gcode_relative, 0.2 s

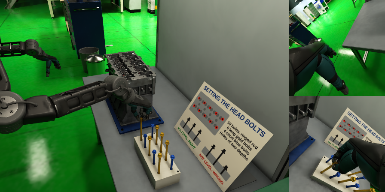R 256 -721 195, 0 0 -100, 64 -77 0, 4, tips 15 37 124, 25 54 125, 6 58 126, -10 42 56. L 576 -4 163, 0 0 -100, -100 0 0, 96, tips 15 12 123, 21 -106 124, 4 -106 125, -13 -107 122. Camera -445 -968 782, 80 26 -54, 31 -95 0

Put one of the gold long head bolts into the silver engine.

T1 G91 G1 X0.0 Y0.0 Z6.7 A0.0 B0.0 C0.0 S0.0
